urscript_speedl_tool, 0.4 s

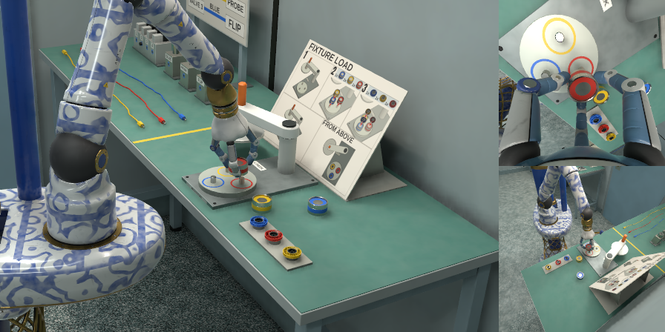R 12 894 1773, 22 97 12, 84 -12 -53, 42, tips 0 -28 146, 25 14 145, -26 14 146. Base. Camera 973, 2 45 89, 100 -4 0

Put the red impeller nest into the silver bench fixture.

speedl(in_tool([0.010, -0.001, 0.017, 0.02, -0.04, 0.00]), a=5)
rq_move(207)
set_thumb([0.000, 0.000, 0.000])
set_index([0.000, 0.000, 0.000])
set_middle([0.000, 0.000, 0.000])
set_base([0.000, 0.000, 0.000])
